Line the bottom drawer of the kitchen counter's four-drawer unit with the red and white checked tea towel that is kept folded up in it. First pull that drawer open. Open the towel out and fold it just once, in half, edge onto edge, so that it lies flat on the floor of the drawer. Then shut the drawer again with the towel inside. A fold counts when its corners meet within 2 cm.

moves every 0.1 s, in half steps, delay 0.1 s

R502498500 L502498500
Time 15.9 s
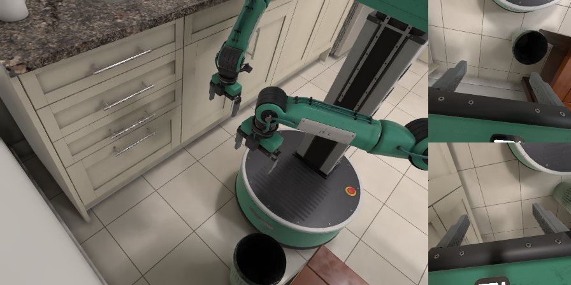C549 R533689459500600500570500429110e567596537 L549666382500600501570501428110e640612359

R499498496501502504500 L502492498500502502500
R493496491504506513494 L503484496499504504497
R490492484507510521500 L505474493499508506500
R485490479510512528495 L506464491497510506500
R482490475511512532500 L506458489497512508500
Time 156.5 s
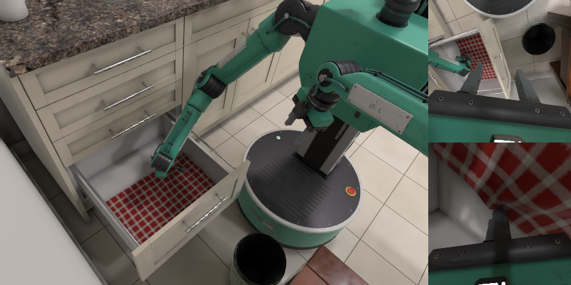C549 R471785452489587548496548412000e522681485 L574642389485599509527513405055e622568302

hold
R502500500
R502500500
R502502500
hold
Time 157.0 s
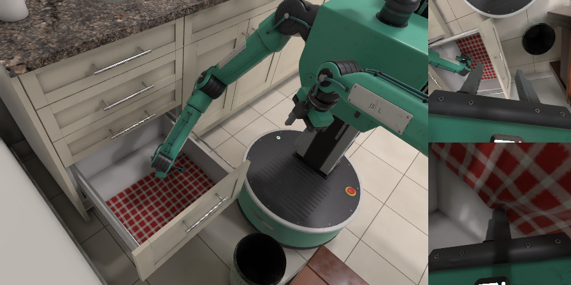C549 R472786452489587548496548412000e522681484 L574642389485599509527513405055e622568302

R500500500
R500498500
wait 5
R498498500
R494498497
R491498494
R491498492
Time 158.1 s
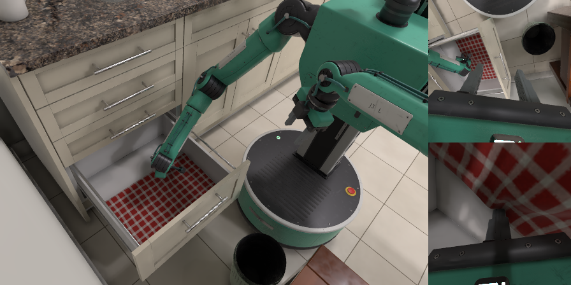C549 R471786452489587548496548412000e522681483 L574642389485599509527513405055e622568302

R491496492
R493496493500500500500
hold
R500498500
hold
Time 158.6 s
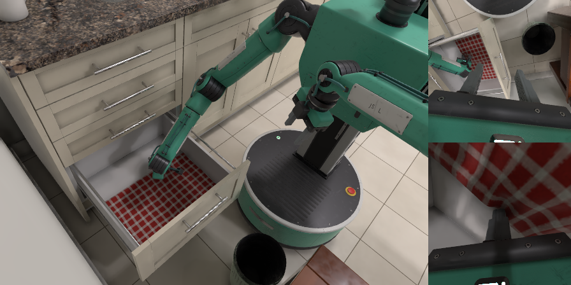C549 R469786450489587548496548412000e521681481 L574642389485599509527513405055e622568302

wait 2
R502488500
R502478498
R503466494
R503460484498502500500
R501454468490506500500
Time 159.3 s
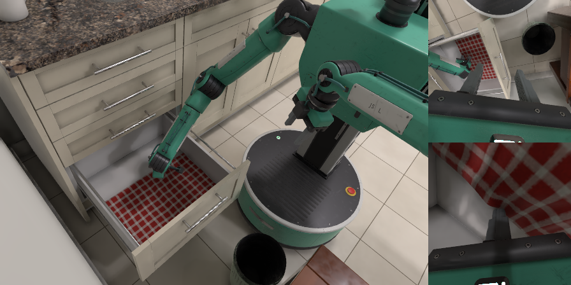C549 R469783449489587548496548412000e520680484 L574642389485599509527513405055e622568302

R500450451484510499500
R499448443480512499500
R497452441480512499500
R499460453484510499500
R501472466490506498500
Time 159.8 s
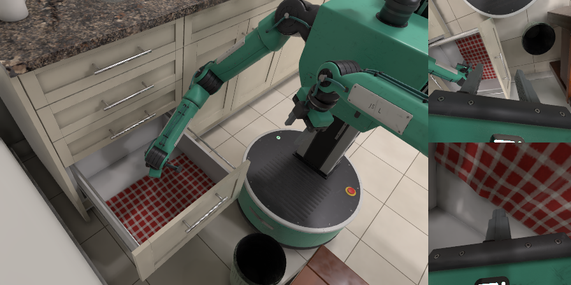C549 R469771437493593536489535407000e519678487 L574642389485599509527513405055e622568302

R501484484
R501494492498500500500
hold
hold
R504504515504498501500
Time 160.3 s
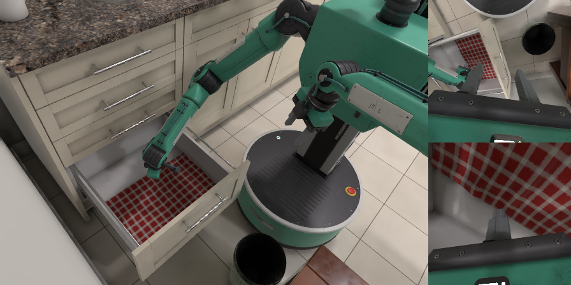C549 R469767433495595532487531406000e518678487 L574642389485599509527513405055e622568302

R507512532508496501500
R512522549512494502500
R515528557514492500500
R518530564516492501500
R516528561516492501500e504500513
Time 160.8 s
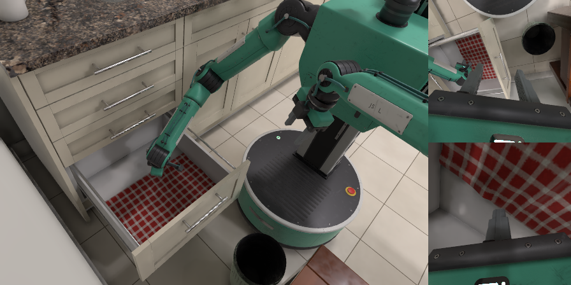C549 R471772442493592539490538408000e520678490 L574642389485599509527513405055e622568302

R514528553514492500500
R508528540512494502500
R506526525
R504524511502498500500
R501522504
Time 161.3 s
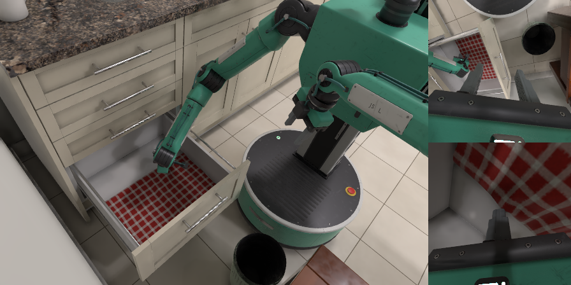C549 R474780454490587548495548412000e521679492 L574642389485599509527513405055e622568302

R500522502
R500516502
R500510502
R500504500
hold
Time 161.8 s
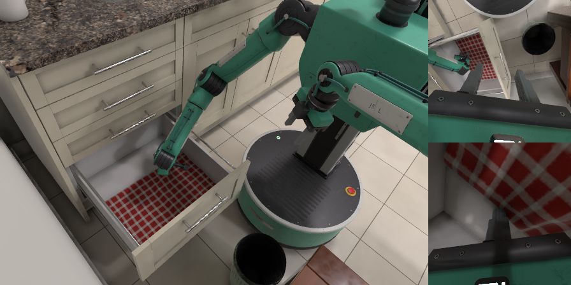C549 R474785455490587548496548412000e523681489 L574642389485599509527513405055e622568302

hold
hold
R502490500
R502480498
R503470496
R501464492
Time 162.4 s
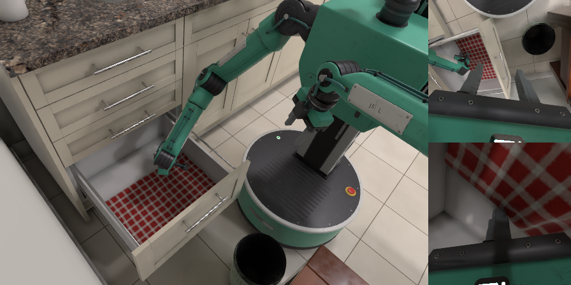C549 R474784455490587548496548412000e522680490 L574642389485599509527513405055e622568302

R496462477496504499500
R492462460490506498500
R486462447486508500500
R485462443484508499500
R486464439484508499500
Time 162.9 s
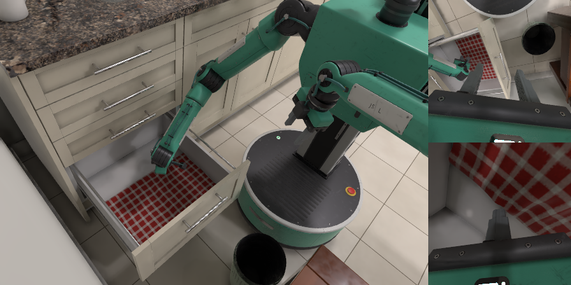C549 R473775447492590543493543410000e520679491 L574642389485599509527513405055e622568302

R485466441484508499500
R488472451488508500500
R493478466492506501500e490494486
R499488482
hold
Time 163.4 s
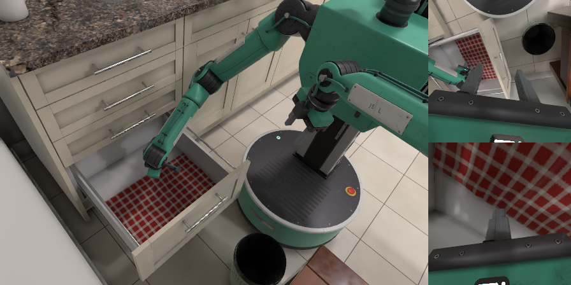C549 R470767434495594532487532406000e518678487 L574642389485599509527513405055e622568302

hold
hold
R503482480495496503500
R507462455492492509500
R509442431490486515500
R512430415487484516500
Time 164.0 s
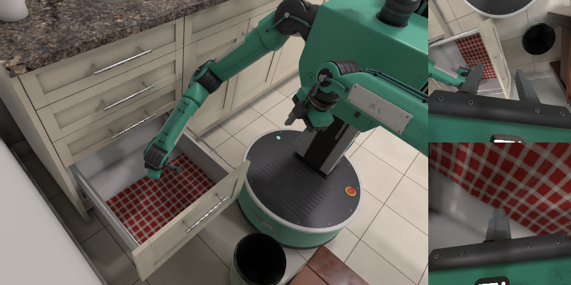C549 R470764428491595529488528405000e518677488 L574642389485599509527513405055e622568302

R513424407485482518500
R518422404485482518500
R519424406485482518500
R521424406485482518500e490496472
R523426408486486524500e493500466
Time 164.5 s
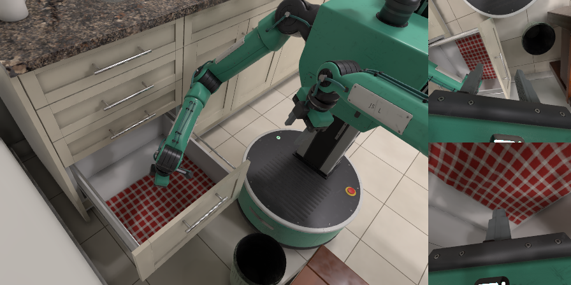C549 R474745405473595514501514401000e517677484 L574642389485599509527513405055e622568302

R525426407487492530500e499504457
R529426407486496534500
R531426408486496534500
R534428404486494534500
R533434408488494535500
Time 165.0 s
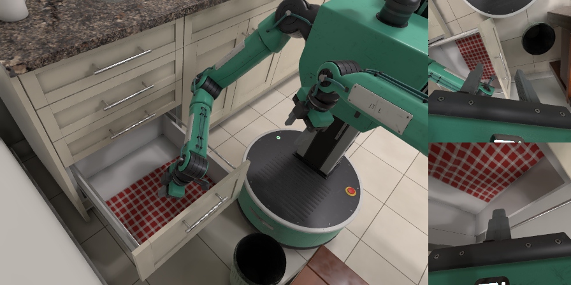C549 R481726380448586499506503400000e517678473 L574642389485599509527513405055e622568302

R530446414497494530500e507498422
R527462421510492524500e504490412
R522476427521490518500
R521486433531490511500
R518492436535490510500
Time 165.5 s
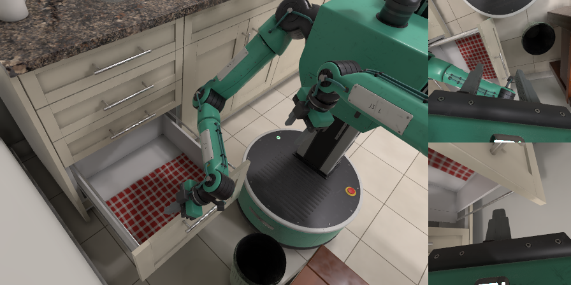C549 R488714358430571497513508401000e519677453 L574642389485599509527513405055e622568302

R516496438535490510500
R515506446533490509500
R513516456533490509500
R512532476535498508500
R509546491535506508500
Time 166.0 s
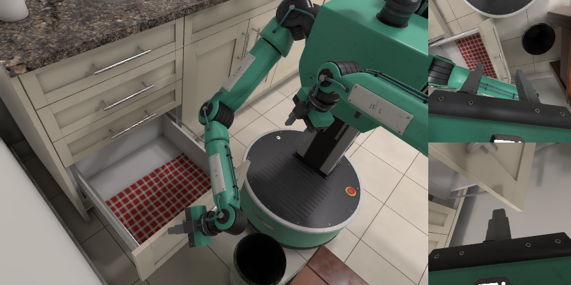C549 R492715343423563511519540410000e526671429 L574642388485598509527513405055e622568302

R507560505534510505500
R503568517532512505500
R501556518526510504500
R504538515518506503500
R503518509508502501500
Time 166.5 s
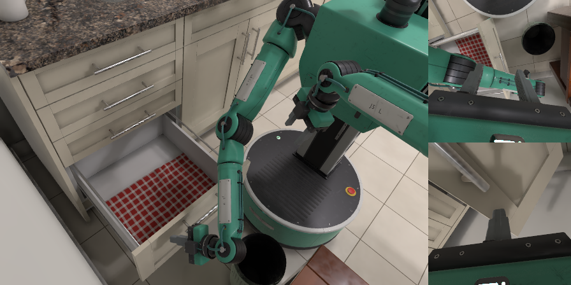C549 R493730344421551535509565425000e540668412 L574642388485598509527513405055e622568302

hold
R500498502500500500500
hold
hold
hold
hold
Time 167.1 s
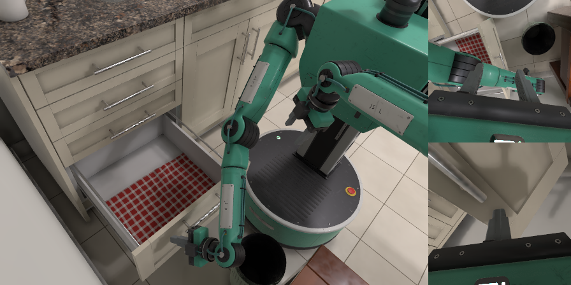C549 R493732345421549538508568427000e544667409 L574642388485598509527513405055e622568302

hold
R501498504
hold
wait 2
R495496505
R490496511
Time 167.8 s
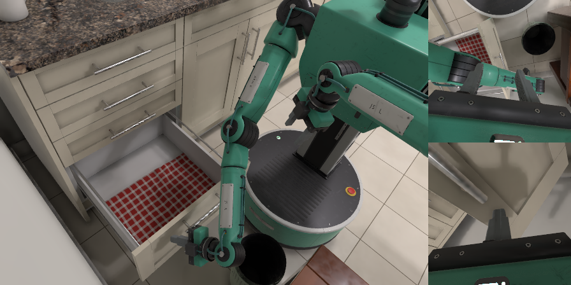C549 R493732345421549538508568427000e543667409 L574642388485598509527513405055e622568302

R485498518
R482498523
R475498528e472504526
R470498534e467502529
R454498547e459506542
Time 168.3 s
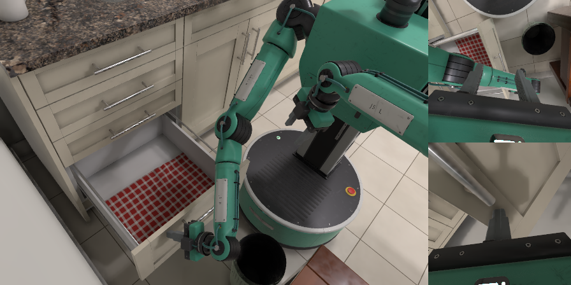C549 R489732350421549537508568427000e538669414 L574642388485598509527513405055e622568302

R444498558
R434498568
R427498577
R424498581
R424498579
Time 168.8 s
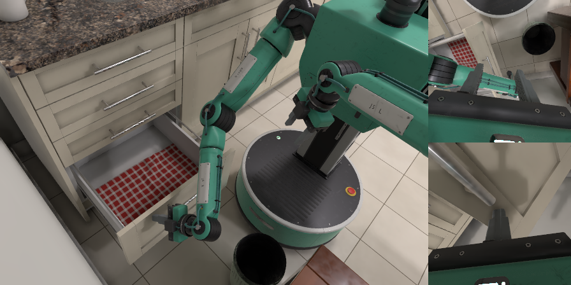C549 R475732365422549537508568427000e526671429 L574642389485598509527513405055e622568302

R427498577e453494565
R427498577e458490562
R427498577e462490561
R426498579e466490561
R426498579e468488558
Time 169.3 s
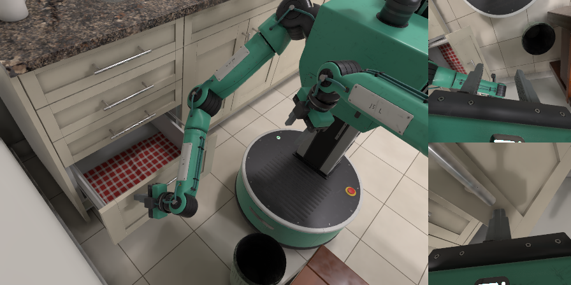C549 R456732384422549538508568427000e514670447 L574642389485598509527513405055e622568302

R427498577
R427498577
R429498576
R431498576
R433498574
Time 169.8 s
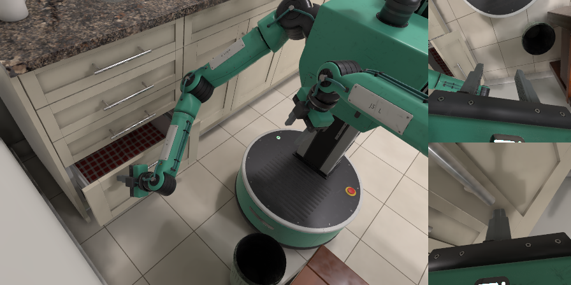C549 R438732403422549538508568427000e507667462 L574642389485598509527513405055e622568302

R441498565e482482534
R448498556
R458496546
R463496541
R470496534
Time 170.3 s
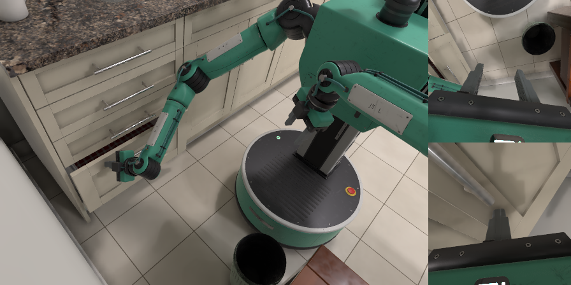C549 R424732417422549538508568427000e503664471 L574642389485599509527513405055e622568302

R477496529
R482496521
R488496514
R495496507
hold
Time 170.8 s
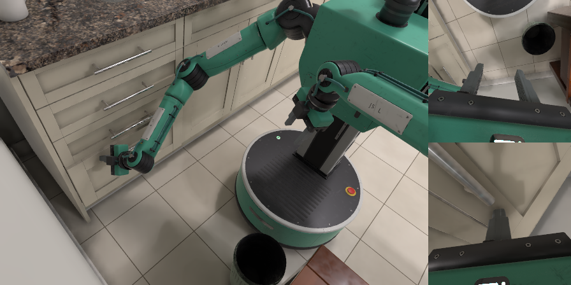C549 R419732423422549538508568427000e502662474 L574642389485599509527513405055e622568302

hold
R502498498
hold
R502498498
R505496497
hold
